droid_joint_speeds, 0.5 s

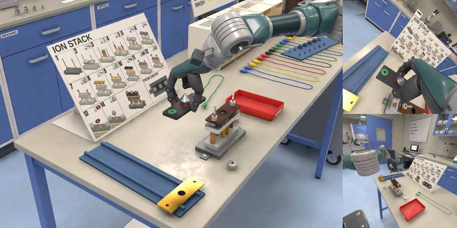R joints 112 70 -106 124 -115 75 -111, 506 -241 181, 0 0 -100, 98 -19 0, 38, tips 15 20 124, 24 74 125, 7 74 125, -10 42 56, -22 42 51. Torso joints 677. Base. Camera 168 528 636, 38 -78 -50, -90 -44 0

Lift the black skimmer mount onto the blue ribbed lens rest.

[-0.41, -0.66, -0.06, -0.25, -0.40, -0.03, 0.63, 0.76, 0.000, 0.000, 0.000, 0.000, 0.000, 0.000, 0.000, 0.000, 0.000, 0.000, 0.000, 0.000, 0.000, 0.000, 0.000, 0.001, 0.000, 0.000, 0.000]
